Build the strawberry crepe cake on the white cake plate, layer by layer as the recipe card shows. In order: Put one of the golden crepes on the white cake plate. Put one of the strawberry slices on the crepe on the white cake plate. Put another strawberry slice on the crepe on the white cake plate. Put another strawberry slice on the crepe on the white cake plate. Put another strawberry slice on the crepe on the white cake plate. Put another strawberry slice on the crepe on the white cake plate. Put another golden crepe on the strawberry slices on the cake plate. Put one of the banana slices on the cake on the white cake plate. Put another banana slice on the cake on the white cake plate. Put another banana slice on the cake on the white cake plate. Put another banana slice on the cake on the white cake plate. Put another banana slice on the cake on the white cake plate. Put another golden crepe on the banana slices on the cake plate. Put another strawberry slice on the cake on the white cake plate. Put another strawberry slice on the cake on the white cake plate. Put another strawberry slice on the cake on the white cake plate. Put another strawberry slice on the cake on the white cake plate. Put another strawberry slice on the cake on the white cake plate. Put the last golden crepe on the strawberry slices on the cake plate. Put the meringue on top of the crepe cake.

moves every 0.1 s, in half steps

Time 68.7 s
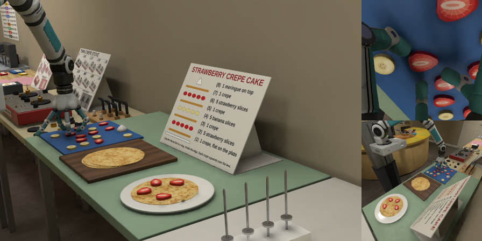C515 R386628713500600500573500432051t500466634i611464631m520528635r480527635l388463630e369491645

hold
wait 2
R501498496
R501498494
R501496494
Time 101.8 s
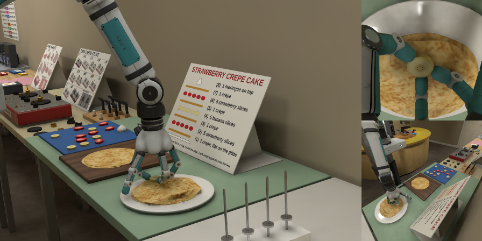C515 R475628576500600500591500458029t500474633i606466635m512517633r487517633l395466636e423478572

R498498500t500499500m500501500r500501500
R498492500m500501500r499501500
R495480505500506498500t500499500m501501500r499501500
R484470514500512498500t500498500m501501500r499501500
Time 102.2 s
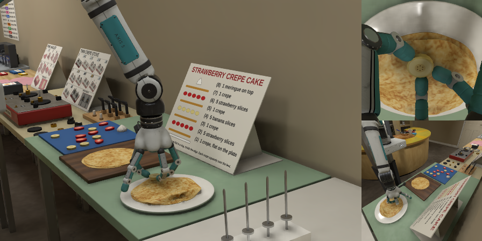C515 R475627576500600500590500456031t500473633i606466635m513518633r487518633l395466636e422477572

R463468540500520500500t500497500m502503500r498503500
R441476568500528500500t500494501i503499498m505507500r495507500l497499498
R430486581500532500500t500493504i504498496m507509502r494509502l494498496
R427494585500532500500t500495502i504498496m505507502l494498495
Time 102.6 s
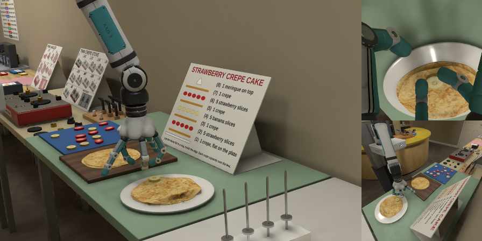C515 R464622589501600500580499440044t500467635i610465632m517523633r483524633l392465634e415470580

R425498584500530502500t500499500i503499497l496499496
R425498584502530500500i502499498l497499497
R427496585502530500500i505499496
R427496583502530500500
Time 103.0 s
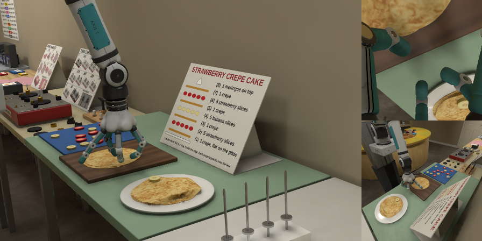C515 R446621610500600500562499421051t500466635i609465632m520527635r480528635l388464629e409466592

R427500583502532500500
R425500584502532500500i503499497
R425500584502530500500
R429500583502530500500
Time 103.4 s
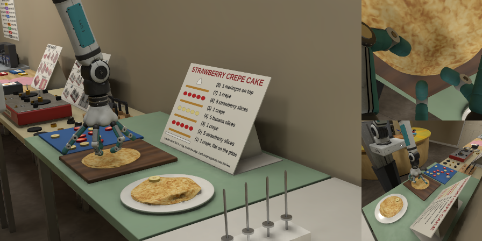C515 R432622627501600500544500410051t500466635i611464631m520527635r480528635l387463629e400465604

R429500583501532502500
R429500583501532502500
R429500583502530500500
R429500583502530500500
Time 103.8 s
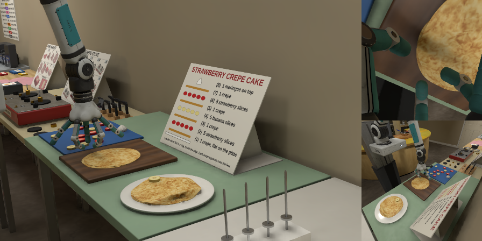C515 R415622648501600500519500402051t500466635i611464631m520527635r480528635l387463629e391465615

R429498583502530500500
R430500581500530500500
R435510576500528502500
R441518568501524502500
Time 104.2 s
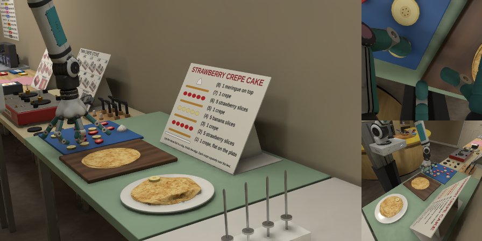C515 R400624665500600499498499400051t500466635i611464631m520527635r480528635l387463629e381468626

R460524545502516500500
R480526522
R495518505
hold
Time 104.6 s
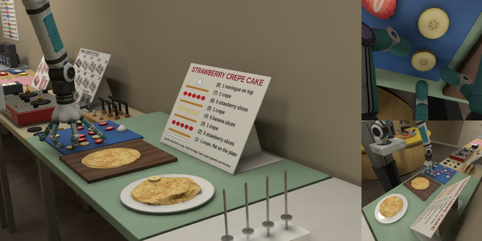C515 R396628670500600499493499400051t500466635i611464631m520527635r480528635l387463629e378473631

R499498498502500500500
R499498498
hold
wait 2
R501498496
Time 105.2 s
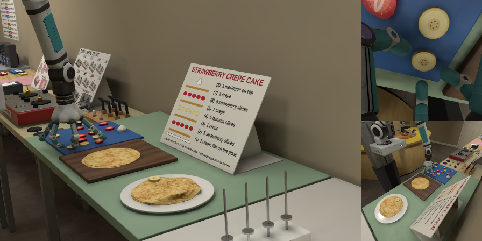C515 R396629670500600500493500400051t500466635i611464631m520527635r480528635l387463629e378473631

R501498494
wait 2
R500498498
hold
R500506498t500504498m498498498r502497498
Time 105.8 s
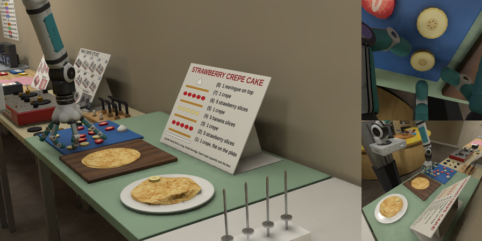C515 R396629670500600500493500400051t500466635i611464631m520527635r480528635l387463629e378473631

R500522498t500505498m497496498r503496498
R500524498r503496498
R500512498m498497499r502497499
Rm497495500r503496500
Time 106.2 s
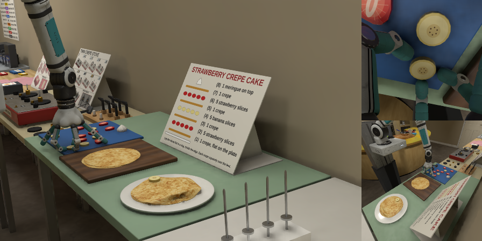C515 R397632670500600500493500400041t500471632i611464631m517523632r483524632l387463629e379476633

Rr503496500
Rt500501500m497496500r503496500
Rt500504500m497496500r503496500
Rt500505500m497496500r503496500
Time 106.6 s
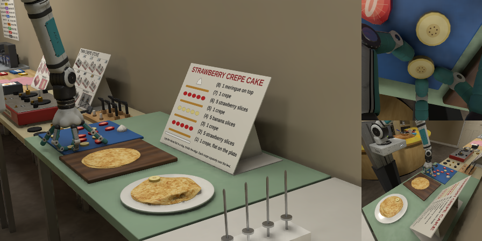C515 R397632670500600500493500400033t500473632i611464631m513518632r486519632l387463629e379476633

hold
Rt500499500m500500501r500500501
Rt500501499i500499500m499499499r500499499l502501502
R499498496i498500501l505501504
R499492496t500503499i497501502r501499499l506502505
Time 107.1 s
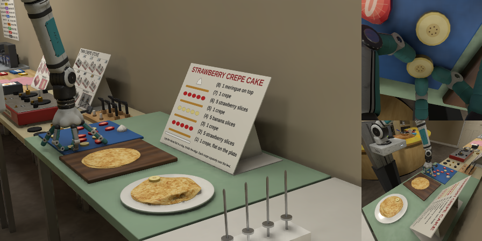C515 R397632670500600500493500400029t500474632i609464632m512517632r487517632l390464632e379476633

R501484496i497501502l505502505
R501478496i494502505l504502504
R501472494i495502504m499498499l505502504
R507460489i495502504l502500501
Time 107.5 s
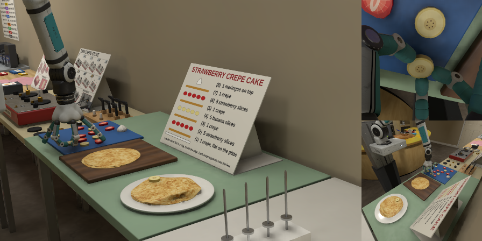C515 R397627670500600500493500400029t500475632i604466636m512517632r487518632l396467637e378473631

R508460484l501500501
R508470484l502500501
R507484489
Rl500500499
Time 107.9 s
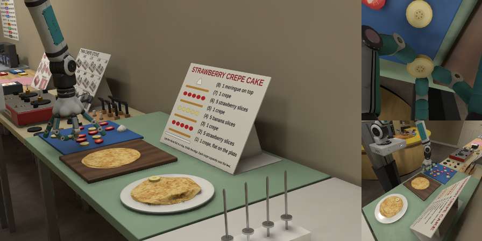C515 R399622667500600500493500400029t500475632i602467638m512517632r487518632l398467638e378468627

Rl501500500
hold
hold
R508498484
R519498468t500501499m499499499l499500500
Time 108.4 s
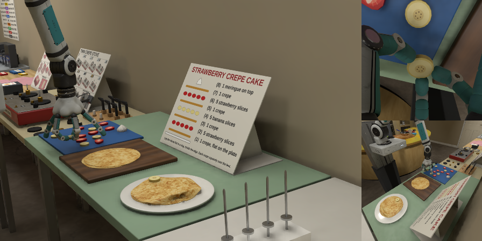C515 R399622666500600500493500400029t500475632i602467638m512517632r487518632l399467638e379468626

R535496445500498500500i501500499
R548496424500496500500l498500499
R558496412500496500500i502499499
R561496408500496500500i502499499m499499500r500499500
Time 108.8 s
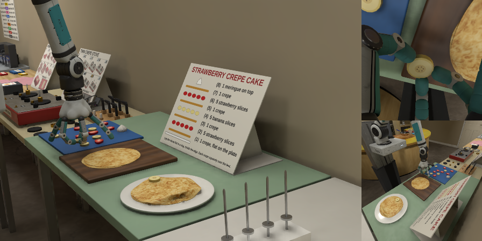C515 R409622652500600500495500400029t500475632i603467637m512517632r487518632l397467637e386465619

R559498408500496500500t500501500l499499499
R556500409l499499499
R556498409498496500500i501500499
R558498410l499500499
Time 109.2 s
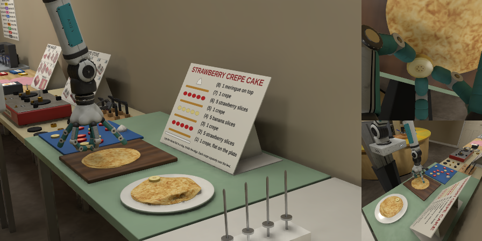C515 R422622632499600500498500400029t500475633i605466636m512517633r487518632l396466636e395463608

R560498410500496498500
R559498408500496498500
R559498406498496500500
R559500408498496500500
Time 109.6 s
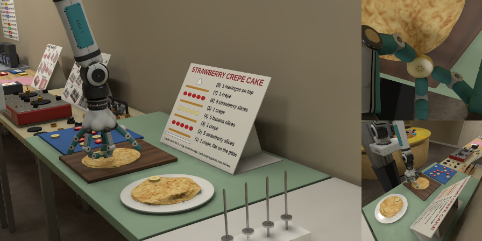C515 R435622612500600501501501400029t500475633i605466635m512517633r487517632l395466636e404463596

R558500410498496500500
R560498410498496500500
R560496410498496500500
R558498410500496500500
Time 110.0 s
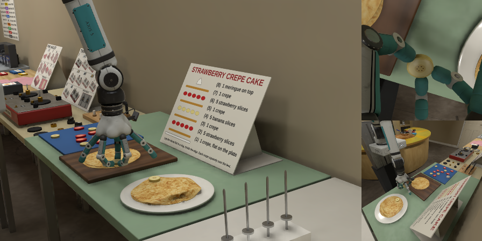C515 R448621593499600500504500400029t500475633i605466635m512517633r487517632l395466635e410465583

R556498409500496498500
R558498412499496498500
R555500415
R551504420498498500500
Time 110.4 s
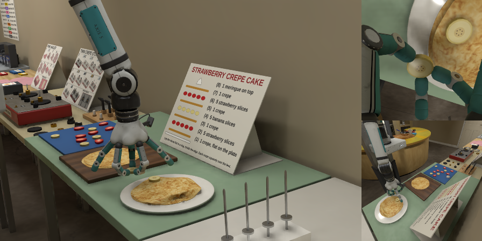C515 R460622574500600501507501400029t500475633i605466635m512517633r487517632l395466635e415468570

R544512431
R535520443500498500500
R522526464
R511526482
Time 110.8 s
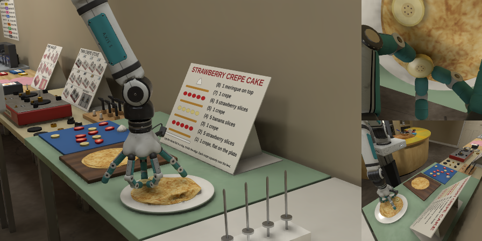C515 R469626562499600501508501400029t500475633i605466635m512517633r487517632l395466635e420474563

R501516494
hold
hold
hold
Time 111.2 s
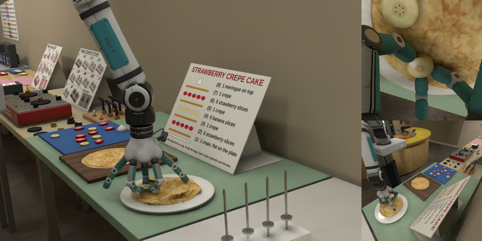C515 R469628561500600501508501400029t500475633i605466635m512517633r487517632l395466635e421476563

hold
hold
R498498501
R497498503
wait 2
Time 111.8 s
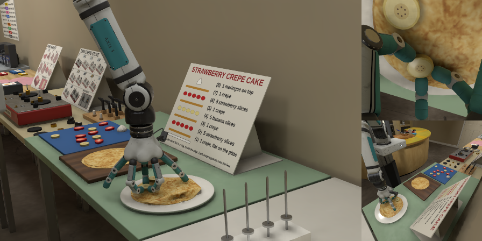C515 R469628561500600500508500400029t500475633i605466635m512517633r487517632l395466635e421476563

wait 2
R496500499
Rt500501500
R498498500t500499500m500501500r500501500
R498492500
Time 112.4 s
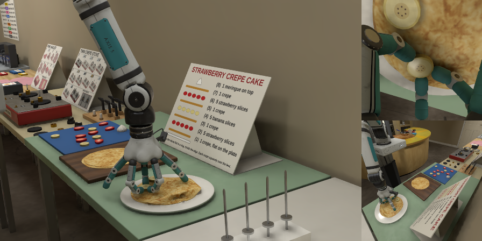C515 R469628561500600500508501400030t500474633i606466635m512518633r487518633l395466635e421476563

R495480505t500499500m501501500r499501500
R488472515t500499500m501501500r499501500
R472472546500502500500t500497500m502502500r498503500
R456478575500504500500t500494500i503499498m505507500r495506500l497499498
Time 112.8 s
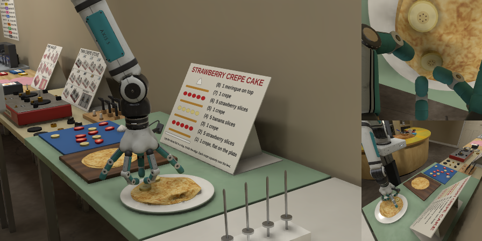C515 R465623568500600500507500400035t500472633i606466635m514519633r485520633l395466635e418471566

R448486590500506500500t500492503i505498496m507509502r494508502l495498496
R447492596500506500500t500495502i505498496l494498495
R447496596500504500500t500499501i503499497l495499496
R447498596500504500500i502499497r499502501
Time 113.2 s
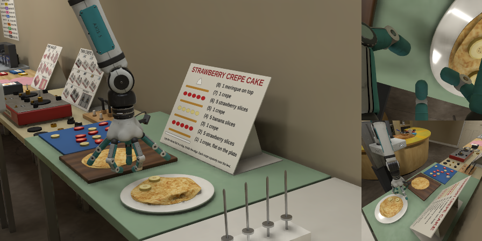C515 R454622589500600500503500400051t500466635i611464631m520527635r480527634l389464630e413467579

R444498597502506500500t500501500i502499498l498499498
R446498598502506500500
R447498596502504500500t500499500
R447498594502504500500
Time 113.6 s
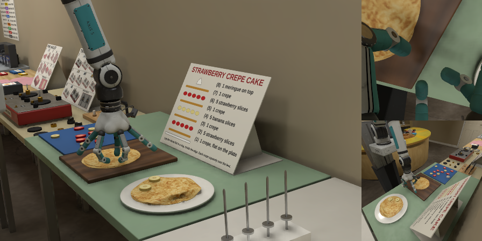C515 R442622610500600500499500400051t500466635i613463629m520528635r480527635l388463629e407465592

R447496594502504500500
R449498596500504500500
R449500596500506500500
R449500596502506500500
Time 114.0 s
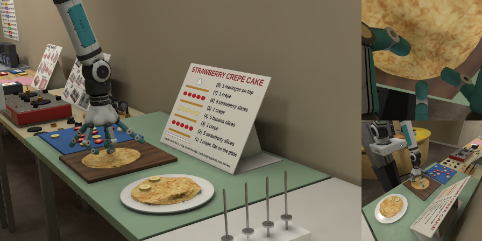C515 R431622632500600499495499400052t500466635i613463629m520528635r480527635l387463629e400466605

R449498594502504500500
R449498594502504500500
R449498594502504500500
R447498594501506502500
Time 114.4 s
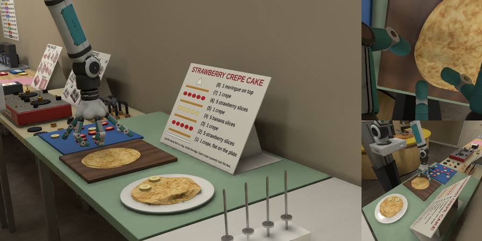C515 R420622653500600499492499400052t500466635i613463629m520528635r480527635l387463629e392468617

R447498594
R448500592502504500500
R452510585502504500500
R458518574502504500500
